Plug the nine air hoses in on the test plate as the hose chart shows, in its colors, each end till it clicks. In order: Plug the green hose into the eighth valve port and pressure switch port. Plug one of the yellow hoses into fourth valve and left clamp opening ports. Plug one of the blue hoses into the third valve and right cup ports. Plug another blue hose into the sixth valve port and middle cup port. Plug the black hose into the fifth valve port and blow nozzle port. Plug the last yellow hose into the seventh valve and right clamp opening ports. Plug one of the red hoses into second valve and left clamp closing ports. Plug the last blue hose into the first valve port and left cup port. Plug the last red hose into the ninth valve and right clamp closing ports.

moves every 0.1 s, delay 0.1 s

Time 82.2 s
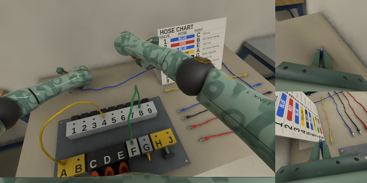C553 R529606372566572521528502404011e542556307 L407639368439573532545498589011e406577291 E500553

R499469496505503512500 L503467501502505488500
R498473494506504515500e537490509 L503472501502506486500
R498478493507504515500e536487508 L504477500502506485500
R498481491506505515500e533485506 L505480499501506484500
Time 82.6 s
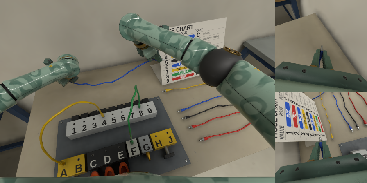C553 R528593369549583526520518404011e557552311 L408626368460583539551485585011e394570287 E500553

R497483489505506516500e531487503 L504482499500506484500
R496484487505506516500 L504483499500506484500
R495485485506507515500 L504484498500506484500
R495485483506508515500 L504485497500506484500
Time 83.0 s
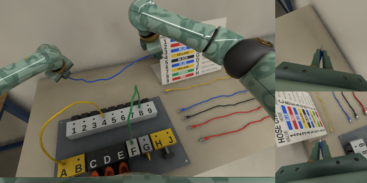C553 R526587365534589530508529405011e570548312 L410620368481589541553474580011e387565282 E500553

R495485481505508515500 L504486496499506484500
R494484480504508515500 L504485495498506484500
R494484478504509514500 L503485495497506484500
R494483475503510514500 L503485495497506484500
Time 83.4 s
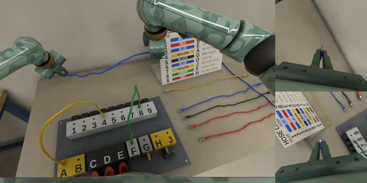C553 R524581356518592534489536407011e580545311 L412614366507592540553463576011e382562277 E500553

R494482473503510514500 L503484494496505485500
R494482472502510513500e514489497 L502485493495505486500
R494485473501510511500 L502486494496504488500
R495490483500506506500 L502491496497502492500
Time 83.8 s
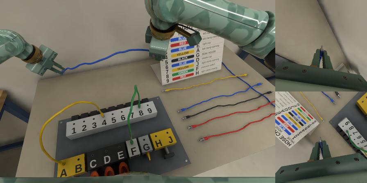C553 R521573344505593536467536413011e587540309 L413607364530590532549456575011e380560275 E500553

R498496494500502502500
L500500500
hold
hold
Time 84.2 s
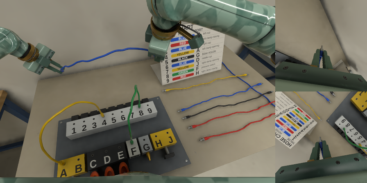C553 R520572344505593536467535413011e587539309 L413607364531590531549456576011e380559275 E500553

B499500500
B492500500
B479501500
B466502500
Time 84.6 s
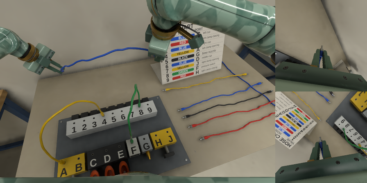C553 R520573343505593535467535412011e587539307 L413607363531590531549457576011e380559274 E500553

B454503500
L500497497501500500500 B446503500
L500499498 B442503500
R501500499 B443503500
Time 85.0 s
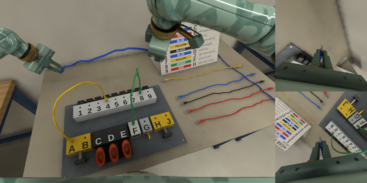C553 R520572344505593536467535413011e587539309 L413607364531590532549456575011e380559276 E500553

B447503500
B456503500
B467502500
B481501501
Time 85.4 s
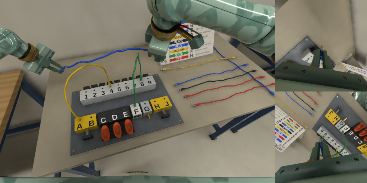C553 R521572344505593536467536413011e588539310 L413607364531589532549456575011e380560276 E500553

hold
hold
hold
hold
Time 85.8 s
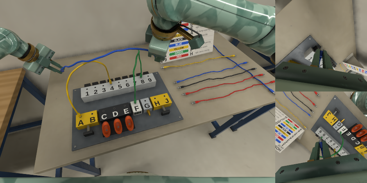C553 R521573343505593536467535413011e587539309 L413607363531590532549456575011e380559275 E500553

hold
hold
hold
hold
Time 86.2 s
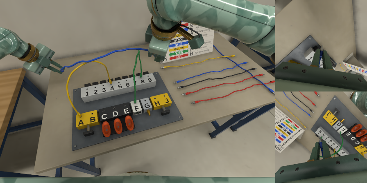C553 R521573343505593536467535413011e587539309 L413607364531590532549456575011e380559275 E500553

hold
hold
R488502488501504503500 L502496495496500497500
R475504477502509507500 L504493491492499493500
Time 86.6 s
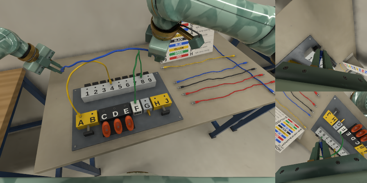C553 R517573340503593537462535415011e586538309 L413606362534590528547458577011e379559275 E500553

R466507469504512509500 L506490489490499491500
R462511466504512511500e477500506 L509489488489498491500
R461515467504512512500e474506506 L512489490488498491500
R461519470504512513500e472510505 L516489493488498491500
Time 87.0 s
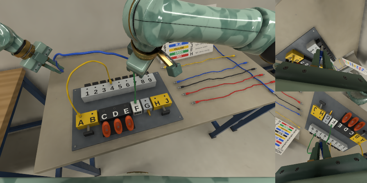C553 R503577328497591542444533425011e576537312 L417602358544588517540464584011e380557278 E500553

R463524474505511514500e471517502 L521490496488497491500
R466529479506510515500e476527500 L526493498487496492500
R471534487506509516500e484538497 L532496501487496493500
R478537497506508517500 L537501503487496493500
